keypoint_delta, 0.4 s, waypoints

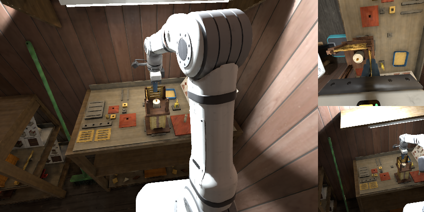R -20 462 562, 0 100 0, -13 0 99, 4. Head -6 46. Camera 722, 0 72 69, 100 0 0

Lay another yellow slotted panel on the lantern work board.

R500489500500500496499500505 E500500
